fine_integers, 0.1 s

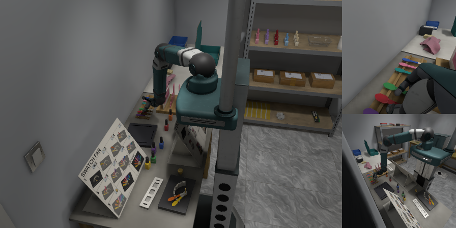R 496 -390 40, 58 10 -81, 8 -99 -7, 11, tips 15 28 124, 15 65 126, 6 44 75. Base. Camera -74 1110 1193, 20 -77 -60, -97 -23 -3
49565,-38977,4015,-29041,-842,-9339,1083,1536,2830,12414,1533,6459,12556,624,4367,7462,0,0,0

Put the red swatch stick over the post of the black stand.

49570,-38987,2605,-29067,-828,-9357,1109,1465,2860,12480,1494,6512,12577,619,4357,7461,19,0,-6
